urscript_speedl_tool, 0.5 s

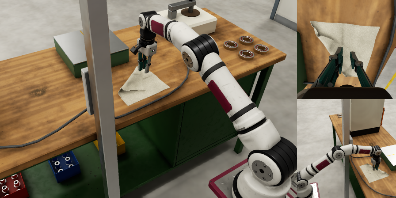R 5 786 1121, -5 100 5, 66 7 -75, 20. Camera 1775, 2 66 75, 100 -3 0

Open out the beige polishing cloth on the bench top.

speedl(in_tool([-0.012, 0.023, -0.006, -0.08, -0.01, -0.03]), a=5)
rq_move(212)
